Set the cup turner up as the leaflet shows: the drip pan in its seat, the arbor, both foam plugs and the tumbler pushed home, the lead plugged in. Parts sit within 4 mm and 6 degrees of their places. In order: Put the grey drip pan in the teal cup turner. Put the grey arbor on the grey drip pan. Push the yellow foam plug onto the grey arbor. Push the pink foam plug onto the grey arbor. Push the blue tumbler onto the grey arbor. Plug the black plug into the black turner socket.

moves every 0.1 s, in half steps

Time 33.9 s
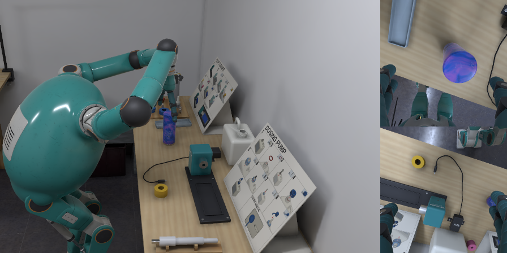C528 R486660586500600500450500587126t500425646i512574647m488574647e467631520 L482688659500600500550500413126t500575645i512426647m488426647e442656716

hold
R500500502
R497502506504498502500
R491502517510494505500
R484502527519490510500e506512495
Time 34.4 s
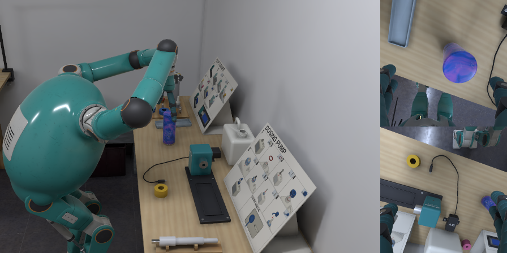C528 R484660588497600505448494585126t500425646i512574647m488574647e467632519 L482688659500600500550500413126t500575645i512426647m488426647e442656716

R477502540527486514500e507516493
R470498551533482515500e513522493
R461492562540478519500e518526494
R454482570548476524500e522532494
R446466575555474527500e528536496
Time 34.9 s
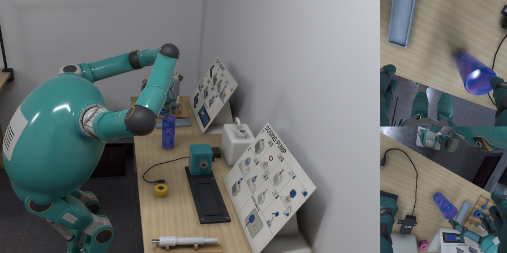C528 R474657605476589538438456565126t500425646i512574647m488574647e471638518 L482688659500600500550500413126t500575645i512426647m488426647e442657716

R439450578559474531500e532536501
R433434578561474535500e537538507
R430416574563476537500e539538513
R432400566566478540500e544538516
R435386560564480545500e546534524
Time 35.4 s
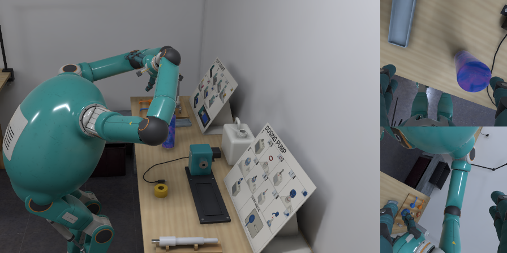C528 R455635624441543569451414513126t500425646i512574647m488574647e480647520 L482688659500600500550500413126t500575645i512426647m488426647e442656716

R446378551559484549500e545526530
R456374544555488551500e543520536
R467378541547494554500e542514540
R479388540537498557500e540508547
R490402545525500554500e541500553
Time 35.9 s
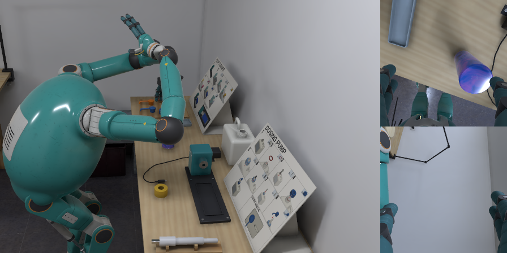C528 R445602636431481570497404471126t500425646i512574647m488574647e492652530 L482688659500600500550500413126t500575645i512426647m488426647e442656716

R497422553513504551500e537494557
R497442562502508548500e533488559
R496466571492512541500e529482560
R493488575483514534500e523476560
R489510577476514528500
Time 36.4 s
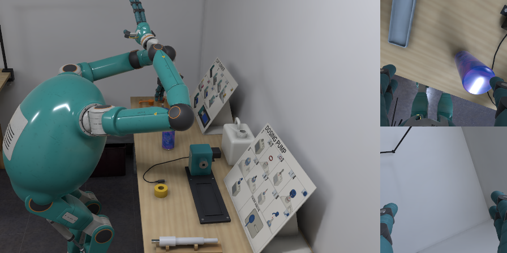C528 R444591654449462577530408475126t500425646i512574647m488574647e500647546 L482688659500600500550500413126t500575645i512426647m488426647e442656716

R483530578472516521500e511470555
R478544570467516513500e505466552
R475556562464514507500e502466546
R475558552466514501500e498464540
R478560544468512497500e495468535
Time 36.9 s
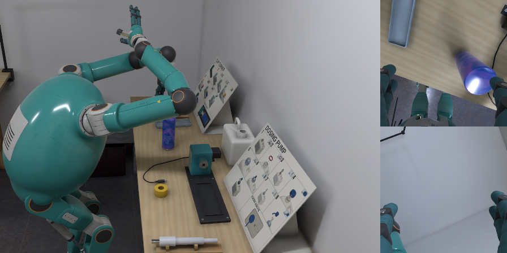C528 R439605672462484591535407498126t500425646i512574647m488574647e502639560 L482688659500600500550500413126t500575645i512426647m488426647e442656716

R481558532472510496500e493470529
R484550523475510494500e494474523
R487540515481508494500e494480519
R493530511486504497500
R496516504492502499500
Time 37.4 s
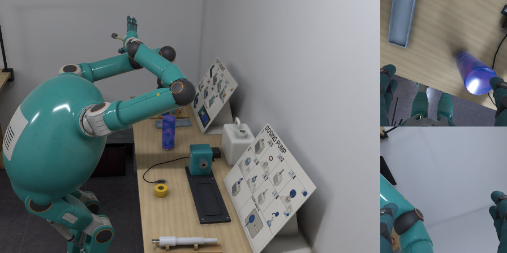C528 R435617677468503595532406513126t500425646i512574647m488574647e501633566 L482688659500600500550500413126t500575645i512426647m488426647e442656716

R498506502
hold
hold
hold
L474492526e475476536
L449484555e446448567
